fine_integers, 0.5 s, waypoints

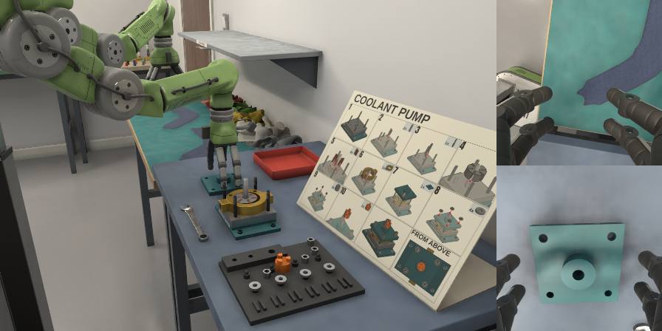R 446 136 35, -1 -1 -100, 18 -98 1, 122, tips 19 -69 147, 18 69 147, -18 69 147, -18 -69 147. L 296 561 170, 0 0 -100, 92 39 0, 55, tips 19 35 146, 18 -36 146, -18 -35 147, -18 35 146. Base. Camera 369 -899 481, 13 92 -38, 99 -14 -1
44594,13578,3512,31195,2824,-153,12192,1855,-6880,14660,1842,6912,14684,-1842,6888,14679,-1842,-6919,14664,29614,56089,16970,-17395,-26154,1,5470,1867,3506,14623,1842,-3564,14640,-1842,-3514,14660,-1842,3527,14612,0,0,0

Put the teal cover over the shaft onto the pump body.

44603,13506,2340,31275,2783,-37,11480,1855,-6380,14660,1842,6512,14684,-1842,6388,14679,-1842,-6419,14664,29578,56042,16994,-17396,-26158,10,5466,1871,3485,14619,1842,-3619,14630,-1842,-3489,14656,-1842,3538,14617,11,-7,0
